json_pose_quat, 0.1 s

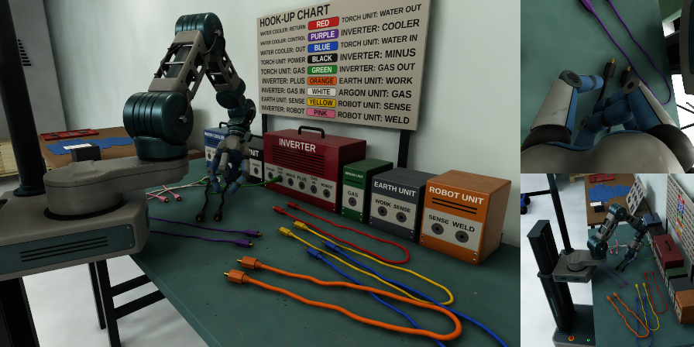R 406 162 76, -40 -46 -79, -75 66 0, 26, tips 0 -22 158, -14 0 124, 0 22 157, 24 0 96. Base. Camera 138 -742 391, 37 88 -28, 92 -39 -2
{"arm": {"position": [0.406, 0.162, 0.076], "rotation": [0.292, 0.390, -0.863, 0.133], "gripper": 0.026, "thumb": [0.000, -0.022, 0.158], "index": [-0.014, 0.000, 0.124], "middle": [0.000, 0.022, 0.157], "ring": [0.024, 0.000, 0.096]}, "base": [0.000, 0.000, 0.000]}

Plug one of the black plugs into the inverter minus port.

{"arm": {"position": [0.407, 0.163, 0.071], "rotation": [0.290, 0.391, -0.863, 0.134], "index": [-0.015, 0.000, 0.122], "middle": [0.000, 0.023, 0.157], "ring": [0.023, 0.000, 0.098]}}
